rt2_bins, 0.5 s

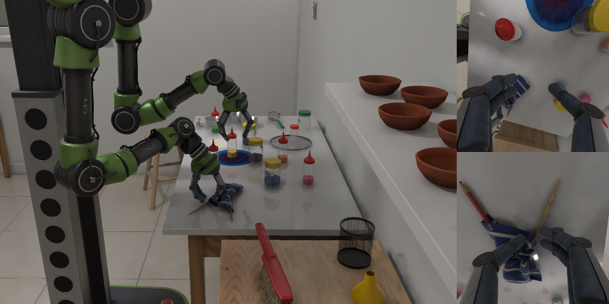R 341 7 30, 6 6 -100, -99 16 -5, 22, tips 0 -20 145, 12 18 146, -12 19 146. L 415 232 159, 1 -8 -100, 94 35 -2, 50, tips 0 34 145, 12 -33 147, -12 -33 146. Base. Camera 507 -1347 728, -7 93 -37, 100 7 -1

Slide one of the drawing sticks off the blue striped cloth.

0 127 127 131 126 130 125 210 128 128 128 128 128 128 128 128 128 127 123 124 129 128 127 153 128 128 128 128 128 128 128 128 128 128 128 128
